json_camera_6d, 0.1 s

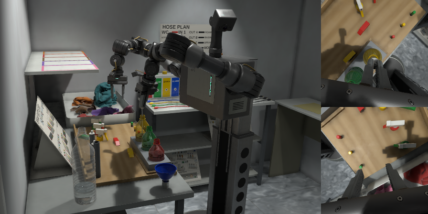R -252 -63 1849, -2 98 18, -100 -2 1, 50. L -91 -15 1592, -24 85 47, 68 -20 71, 8. Base. Camera 695, 2 -96 -29
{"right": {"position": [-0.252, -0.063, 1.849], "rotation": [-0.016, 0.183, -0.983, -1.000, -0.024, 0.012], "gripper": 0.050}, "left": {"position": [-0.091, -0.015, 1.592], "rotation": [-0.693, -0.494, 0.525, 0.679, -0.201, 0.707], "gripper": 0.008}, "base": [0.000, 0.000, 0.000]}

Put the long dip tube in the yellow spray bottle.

{"right": {"position": [-0.252, -0.063, 1.849], "rotation": [-0.016, 0.183, -0.983, -1.000, -0.024, 0.012], "gripper": 0.050}, "left": {"position": [-0.091, 0.004, 1.599], "rotation": [-0.692, -0.495, 0.526, 0.679, -0.200, 0.706], "gripper": 0.005}, "base": [0.000, 0.000, 0.000]}
